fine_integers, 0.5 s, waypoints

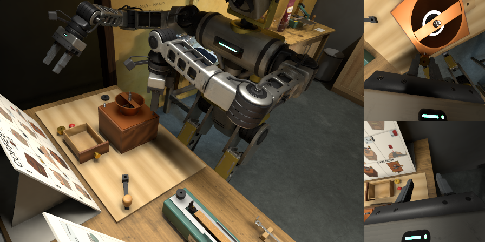R 522 -382 167, 67 0 -74, 0 -100 0, 58. L 361 -48 150, 0 0 -100, -74 -67 0, 23. Base. Camera 854 452 643, -63 -49 -61, -70 70 16
52201,-38216,16681,-29268,-56,-11362,5824,36105,-4779,15040,-28745,12667,-47,2321,0,0,0

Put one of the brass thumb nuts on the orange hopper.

52227,-38207,16709,-29266,-59,-11363,5824,36036,-4996,13208,-28756,12672,-75,0,-14,-1,-2
